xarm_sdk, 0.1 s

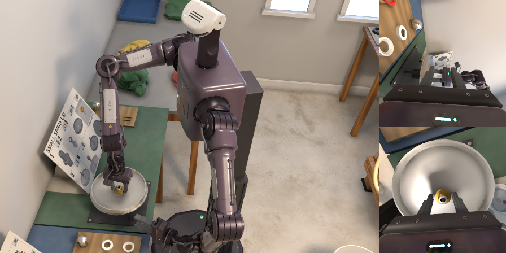R 394 8 96, 0 0 -100, 88 -47 0, 48. L 347 227 160, 74 -67 0, 0 0 100, 41. Base. Camera 440 1072 1476, -22 -69 -69, -97 25 5
right.set_servo_cartesian([394.4, 8.1, 95.9, 179.9, 0.0, 62.1])
right.set_gripper_position(371)
left.set_servo_cartesian([347.5, 227.1, 160.3, 90.0, 0.0, 47.8])
left.set_gripper_position(316)
base.move(0.0, 0.0, 0.0)

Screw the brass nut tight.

right.set_servo_cartesian([394.7, 8.0, 95.5, 179.9, 0.1, 88.4])
left.set_servo_cartesian([347.4, 227.3, 160.4, 89.9, 0.0, 47.7])
